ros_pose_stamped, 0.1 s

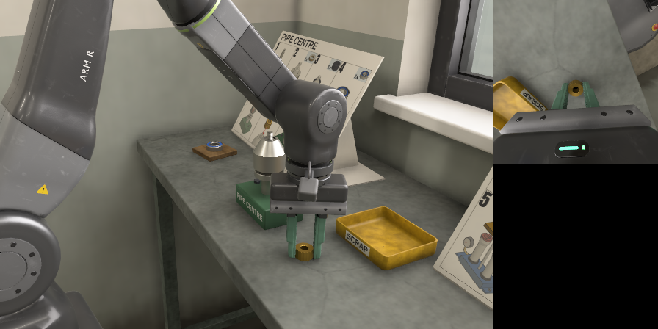R 468 -70 15, 0 0 -100, -78 63 0, 28. Base. Camera 28 -523 425, 54 74 -39, 81 -59 0
pose: {position: {x: 0.4685, y: -0.0699, z: 0.0150}, orientation: {x: 0.431, y: -0.903, z: 0.000, w: 0.002}}
gripper: {position: 0.0277}
base: {forward: 0.0000, left: 0.0000, turn_left: 0.000}

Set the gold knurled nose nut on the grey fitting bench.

pose: {position: {x: 0.4683, y: -0.0696, z: 0.0152}, orientation: {x: 0.430, y: -0.903, z: 0.000, w: 0.002}}
gripper: {position: 0.0447}
base: {forward: 0.0000, left: -0.0002, turn_left: 0.000}
